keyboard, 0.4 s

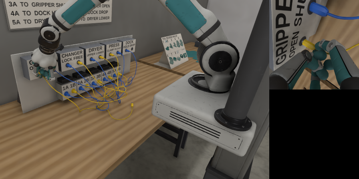R -400 363 811, -39 87 30, 21 40 -89, 29, tips 0 29 98, 11 2 145, 16 22 108, -2 11 145, 15 5 119. Base. Camera 593, 4 45 89, 100 -9 0

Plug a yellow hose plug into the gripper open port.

> a5 r2 w4 x2 index -1 -1 -1 ring 2 -7 -6
